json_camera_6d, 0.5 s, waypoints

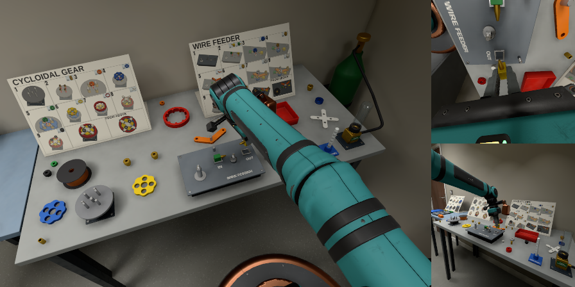R 104 -15 827, 31 52 79, -49 -63 61, 15. Camera 734, -6 -64 -76
{"arm": {"position": [0.104, -0.015, 0.827], "rotation": [-0.815, 0.577, -0.058, -0.488, -0.628, 0.606], "gripper": 0.015}}

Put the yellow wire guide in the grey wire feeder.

{"arm": {"position": [0.102, 0.008, 0.839], "rotation": [-0.886, 0.451, 0.107, -0.291, -0.720, 0.630], "gripper": 0.000}}
